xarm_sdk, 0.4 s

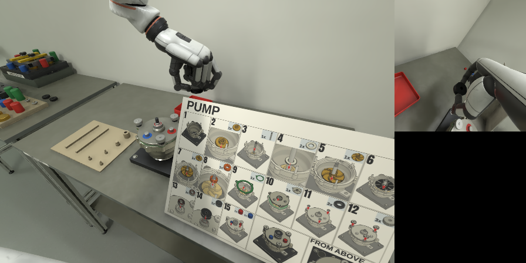R 655 -106 1052, 0 -6 -100, 2 -100 6, 20, tips 24 37 154, 24 95 156, 9 64 89, -15 61 79, -32 59 72. Camera 136 -216 1321, 76 17 -63, 18 -98 -5
arm.set_servo_cartesian([655.3, -105.5, 1052.3, 176.4, -0.1, 1.1])
arm.set_gripper_position(127)
arm.move_thumb(23.6, 37.4, 154.0)
arm.move_index(24.0, 94.6, 156.3)
arm.move_middle(9.2, 63.6, 88.8)
arm.move_ring(-14.5, 61.2, 79.2)
arm.move_little(-31.6, 59.2, 71.9)

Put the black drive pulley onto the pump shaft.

arm.set_servo_cartesian([607.9, -27.3, 1050.0, 177.0, 0.0, 10.7])
arm.set_gripper_position(34)
arm.move_thumb(23.9, 44.6, 151.7)
arm.move_index(25.0, 87.6, 153.5)
arm.move_middle(9.2, 63.7, 88.8)
arm.move_ring(-14.9, 60.8, 79.6)
arm.move_little(-31.1, 59.2, 71.9)
